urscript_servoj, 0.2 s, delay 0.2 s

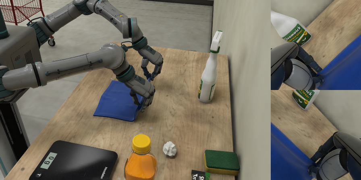R joints 119 34 68 79 74 73 -163, 666 -123 946, -5 -1 -100, 99 13 -5, 0, tips 15 36 122, 21 52 120, 3 50 124, -13 47 120, -28 50 106. L joints 124 24 60 77 -62 -69 65, 665 65 946, -4 1 -100, -100 9 4, 1, tips 15 -36 122, 22 -53 121, 3 -50 124, -12 -48 120, -28 -52 107. Torso joints 661. Camera 805 -831 1529, -18 79 -58, 97 23 0
servoj([2.0793, 0.5961, 1.1932, 1.3761, 1.2869, 1.2797, -2.8440]) # right
rq_move(254) # right
set_thumb([0.015, 0.036, 0.122]) # right
set_index([0.021, 0.052, 0.120]) # right
set_middle([0.003, 0.050, 0.124]) # right
set_ring([-0.013, 0.047, 0.120]) # right
set_little([-0.028, 0.050, 0.106]) # right
servoj([2.1722, 0.4112, 1.0479, 1.3404, -1.0815, -1.2006, 1.1338]) # left
rq_move(253) # left
set_thumb([0.015, -0.036, 0.122]) # left
set_index([0.022, -0.053, 0.121]) # left
set_middle([0.003, -0.050, 0.124]) # left
set_ring([-0.012, -0.048, 0.120]) # left
set_little([-0.028, -0.052, 0.107]) # left
set_torso([0.661])

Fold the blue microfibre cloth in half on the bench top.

servoj([2.2047, 0.7830, 1.1719, 1.7424, 1.1855, 1.2917, -2.6599]) # right
rq_move(255) # right
set_thumb([0.017, 0.051, 0.116]) # right
set_index([0.020, 0.044, 0.117]) # right
set_middle([0.004, 0.043, 0.121]) # right
set_ring([-0.012, 0.048, 0.120]) # right
servoj([2.3361, 0.5666, 1.0045, 1.7038, -1.2024, -1.1703, 1.3263]) # left
rq_move(255) # left
set_thumb([0.017, -0.053, 0.116]) # left
set_index([0.021, -0.044, 0.117]) # left
set_middle([0.005, -0.043, 0.121]) # left
set_torso([0.662])
